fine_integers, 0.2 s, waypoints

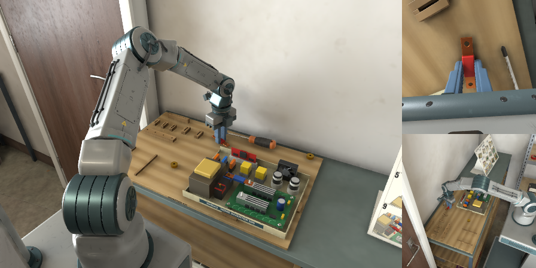R 646 80 25, 0 0 -100, 96 -29 0, 17. Base. Camera -158 -390 702, 67 47 -57, 56 -83 -2
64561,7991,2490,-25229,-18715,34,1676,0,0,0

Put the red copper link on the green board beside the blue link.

64553,8125,4407,-25323,-18609,-31,0,3,-9,2
